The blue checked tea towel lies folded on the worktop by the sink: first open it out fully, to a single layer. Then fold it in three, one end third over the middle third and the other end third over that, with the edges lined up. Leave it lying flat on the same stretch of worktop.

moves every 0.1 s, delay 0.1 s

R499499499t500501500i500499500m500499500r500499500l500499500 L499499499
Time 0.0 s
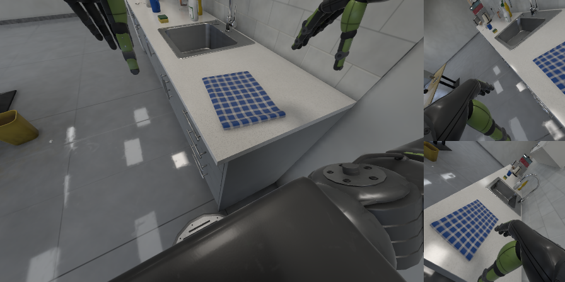C554 R560540338500600500457500591096t515488623i521606624m504606625r487607622l472604602e619539283 L459534323500600500543499410096t515512623i521394624m504394625r487393622l472396602e407507261 E475554

R497502505t500512501i500488501m500488500r500488500l500491505
R494506514500501500500t500511501i500487501l500492504
R491511525500502500500t500515501i500487501m500488500r500489500
R488515536499503500500t500513500i500488500m500488500r500489500l501490504
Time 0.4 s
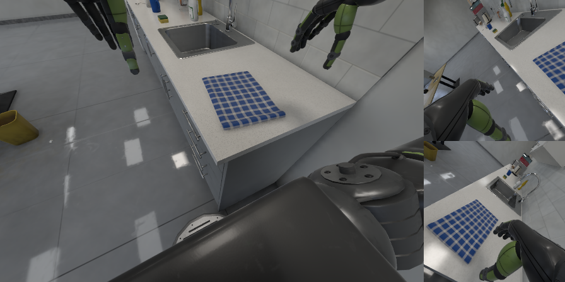C554 R558542342500600499458500591081t515498624i521594625m504596625r487596622l472596607e619538284 L459534323500600500543499410096t515512623i521394624m504394625r487393622l472396602e407507261 E475554

R486518542499503499500t500513500i500489500m500488500r500488500l500487502
R486519542500503499500t500512500i500490500m500488500r500488500l500487501
R486519542500503500500t500512500i500489500m500488500r500488500l500490500
R486519543500503501500t500510500i500488500m500488500r500488500l500490499
